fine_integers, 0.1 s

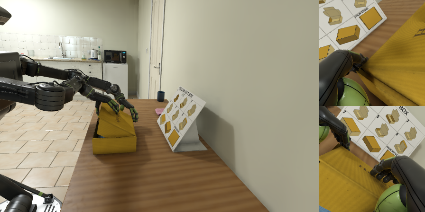R 533 44 144, 22 0 -98, 98 2 22, 82, tips 15 -3 124, 21 94 126, 4 95 125, -12 95 122, -28 96 107. L 639 156 59, -6 -36 -93, -85 51 -14, 96, tips 15 10 124, 21 -103 125, 4 -104 125, -12 -105 121, -27 -103 103. Base. Camera 593 -999 511, 21 93 -29, 98 -20 5
53316,4446,14412,20826,21225,2279,8201,1506,-263,12398,2097,9416,12559,358,9460,12533,-1237,9454,12162,-2757,9576,10670,63866,15626,5873,13800,-25254,4233,9600,1511,1005,12351,2113,-10319,12475,370,-10410,12510,-1240,-10490,12133,-2747,-10255,10324,0,0,0

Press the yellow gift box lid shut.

53527,4351,13574,20661,20971,2682,6639,1596,539,12490,2092,9386,12551,362,9381,12562,-1234,9459,12136,-2754,9580,10690,63835,15610,5831,13776,-25275,4230,9549,1493,1042,12305,2138,-10054,12560,377,-10415,12478,-1235,-10510,12128,-2741,-10282,10331,14,10,0
